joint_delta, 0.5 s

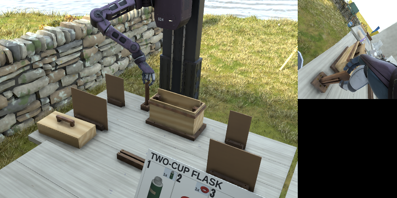R joints 75 32 -124 120 -157 31 -149, 335 11 163, 17 -1 -99, 4 100 0, 26, tips 13 20 104, 20 59 105, 5 59 105, -8 34 56, -18 33 50. Torso joints 813. Base. Camera 1593 778 893, -75 -45 -49, -52 86 1

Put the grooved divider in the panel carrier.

R500500500500500500500485t500507500i500491500m500491500r500500500l500501500 B500500500
